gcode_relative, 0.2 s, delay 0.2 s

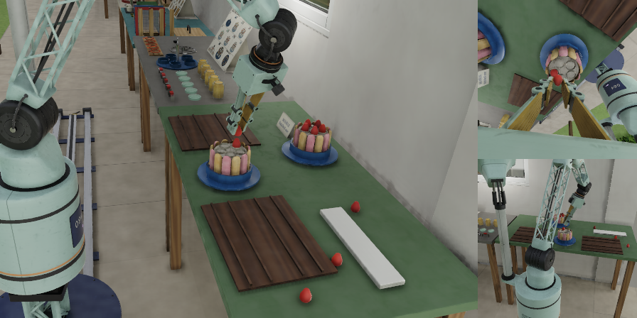R 624 51 178, -21 33 -92, -83 -55 -1, 25. Base. Camera 478 -1209 743, 11 87 -47, 99 -9 7

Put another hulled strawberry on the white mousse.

G91 G1 X-10.9 Y7.5 Z-8.5 A0.3 B-0.2 C1.3 S23.2
